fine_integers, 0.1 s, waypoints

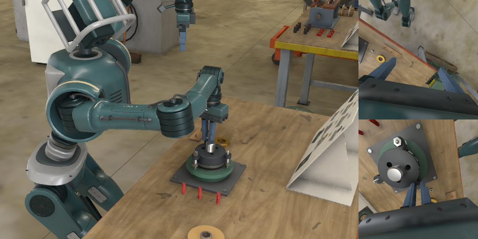R 424 -65 104, 0 0 -100, -86 52 0, 12. L 325 328 295, 0 0 -100, 0 100 0, 110. Base. Camera 371 -1418 822, -3 90 -44, 100 4 2
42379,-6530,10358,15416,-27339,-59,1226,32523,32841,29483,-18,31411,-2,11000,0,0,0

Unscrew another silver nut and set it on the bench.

42402,-6587,10342,15269,-27427,-44,26,32552,32828,29354,-19,31413,3,11000,33,16,3
